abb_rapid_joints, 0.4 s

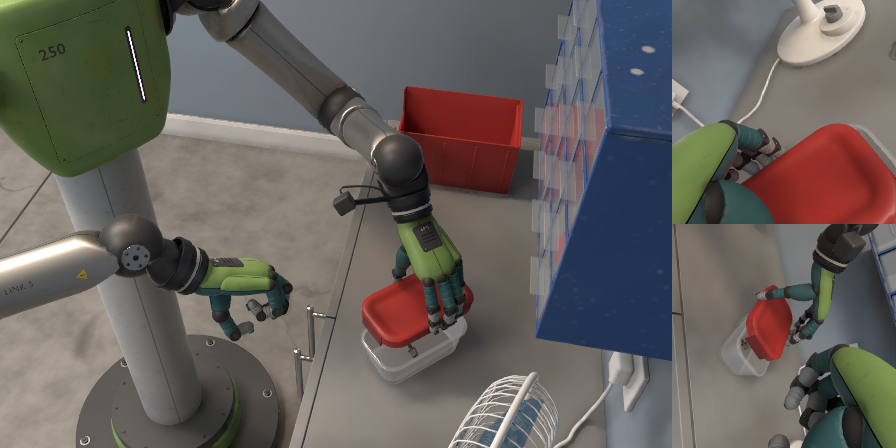R joints 78 41 -86 115 60 -45 -6, 519 -19 1009, 43 2 -90, 15 98 10, 12, tips 17 28 107, 18 66 108, 6 44 74, -10 40 66, -21 39 59. L joints 28 31 -22 105 32 -79 18, 581 218 923, 2 -5 -100, -98 19 -3, 93, tips 15 8 124, 21 -100 125, 4 -100 126, -12 -100 122, -28 -95 107. Camera 998 -317 1781, -52 46 -72, 67 75 0
T_ROB_R: MoveAbsJ [77.9,41.2,-86.2,115.1,59.8,-44.9,-6.4], vmax, fine, tool0;
T_ROB_R: g_MoveTo 11.8;
T_ROB_R: Set_thumb [17.3,28.0,106.8];
T_ROB_R: Set_index [17.7,66.0,107.6];
T_ROB_R: Set_middle [6.3,43.6,73.9];
T_ROB_R: Set_ring [-10.2,40.1,66.1];
T_ROB_R: Set_little [-21.1,39.0,59.4];
T_ROB_L: MoveAbsJ [27.8,31.1,-21.9,104.5,32.5,-78.8,18.0], vmax, fine, tool0;
T_ROB_L: g_MoveTo 93.2;
T_ROB_L: Set_thumb [14.7,8.0,124.2];
T_ROB_L: Set_index [21.1,-100.3,125.4];
T_ROB_L: Set_middle [4.2,-100.0,125.8];
T_ROB_L: Set_ring [-12.3,-100.1,122.1];
T_ROB_L: Set_little [-27.6,-95.5,106.8];

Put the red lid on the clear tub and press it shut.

T_ROB_R: MoveAbsJ [77.9,41.2,-86.2,115.1,59.8,-44.8,-6.5], vmax, fine, tool0;
T_ROB_R: g_MoveTo 12.0;
T_ROB_R: Set_thumb [17.3,28.1,106.7];
T_ROB_R: Set_index [17.7,65.9,107.5];
T_ROB_R: Set_middle [6.3,43.7,74.0];
T_ROB_R: Set_ring [-10.3,40.0,66.1];
T_ROB_R: Set_little [-21.3,39.8,58.5];
T_ROB_L: MoveAbsJ [29.6,28.6,-23.8,101.9,30.1,-78.1,18.6], vmax, fine, tool0;
T_ROB_L: g_MoveTo 78.1;
T_ROB_L: Set_thumb [13.4,-19.0,127.3];
T_ROB_L: Set_index [20.6,-82.6,127.9];
T_ROB_L: Set_middle [4.6,-89.7,126.2];
T_ROB_L: Set_ring [-12.1,-95.0,123.0];
